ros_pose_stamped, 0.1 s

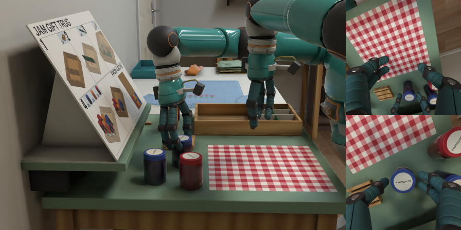R 554 146 71, -17 7 -98, 38 93 0, 58, tips 0 -38 145, 12 37 146, -12 37 146. L 378 185 138, 0 0 -100, 39 92 0, 58, tips 0 38 145, 12 -36 147, -12 -37 147. Base. Camera 508 1115 427, 6 -95 -29, -100 -6 -1
right_pose: {position: {x: 0.5543, y: 0.1456, z: 0.0707}, orientation: {x: -0.191, y: -0.977, z: -0.017, w: 0.092}}
right_gripper: {position: 0.0578}
right_thumb: {thumb_x: 0.0000, thumb_y: -0.0381, thumb_z: 0.1453}
right_index: {index_x: 0.0115, index_y: 0.0368, index_z: 0.1463}
right_middle: {middle_x: -0.0115, middle_y: 0.0368, middle_z: 0.1463}
left_pose: {position: {x: 0.3778, y: 0.1846, z: 0.1378}, orientation: {x: -0.200, y: -0.980, z: 0.000, w: 0.000}}
left_gripper: {position: 0.0576}
left_thumb: {thumb_x: 0.0000, thumb_y: 0.0380, thumb_z: 0.1452}
left_index: {index_x: 0.0115, index_y: -0.0365, index_z: 0.1468}
left_middle: {middle_x: -0.0115, middle_y: -0.0368, middle_z: 0.1467}
base: {forward: 0.0000, left: 0.0000, turn_left: 0.000}

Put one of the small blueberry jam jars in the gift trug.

right_pose: {position: {x: 0.5543, y: 0.1456, z: 0.0709}, orientation: {x: -0.191, y: -0.977, z: -0.017, w: 0.092}}
right_gripper: {position: 0.0463}
right_thumb: {thumb_x: 0.0000, thumb_y: -0.0301, thumb_z: 0.1453}
right_index: {index_x: 0.0115, index_y: 0.0288, index_z: 0.1463}
right_middle: {middle_x: -0.0115, middle_y: 0.0288, middle_z: 0.1463}
left_gripper: {position: 0.0578}
left_thumb: {thumb_x: 0.0000, thumb_y: 0.0377, thumb_z: 0.1451}
left_index: {index_x: 0.0115, index_y: -0.0375, index_z: 0.1465}
left_middle: {middle_x: -0.0115, middle_y: -0.0366, middle_z: 0.1466}
base: {forward: -0.0002, left: 0.0000, turn_left: 0.000}
